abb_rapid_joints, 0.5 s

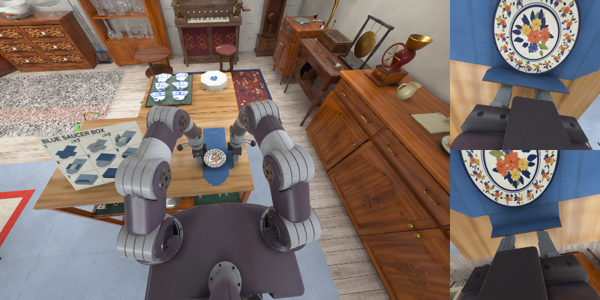R joints -12 43 30 79 0 27 -78, 477 -101 35, 0 0 -100, 100 0 0, 47. L joints -11 44 31 79 0 27 -78, 479 105 33, 0 0 -100, -100 0 0, 47. Torso joints 755. Base. Camera 14 -5 799, 55 -4 -83, -8 -100 0
T_ROB_R: MoveAbsJ [-12.0,43.4,30.4,79.4,-0.4,26.7,-77.6], vmax, fine, tool0;
T_ROB_R: g_MoveTo 47.0;
T_ROB_L: MoveAbsJ [-11.4,43.6,30.7,78.5,-0.2,27.1,-78.4], vmax, fine, tool0;
T_ROB_L: g_MoveTo 47.0;
Set_torso [755.2];
Set_base [0.0,0.0,0.0];

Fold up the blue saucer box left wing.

T_ROB_R: MoveAbsJ [-13.6,43.8,30.0,78.8,-0.2,27.3,-76.2], vmax, fine, tool0;
T_ROB_L: MoveAbsJ [-13.0,43.7,30.3,78.1,0.0,27.8,-76.9], vmax, fine, tool0;
